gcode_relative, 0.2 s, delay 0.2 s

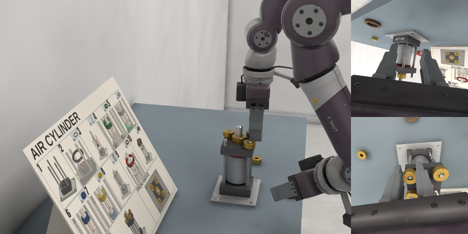R 453 -40 141, -1 0 -100, -26 97 0, 24. L 350 90 80, 66 -48 -58, 59 81 0, 42. Base. Camera 173 1162 633, 34 -87 -35, -93 -37 1

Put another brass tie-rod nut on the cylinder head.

T1 G91 G1 X0.4 Y0.5 Z-0.1 A0.0 B0.0 C0.0 S0.0
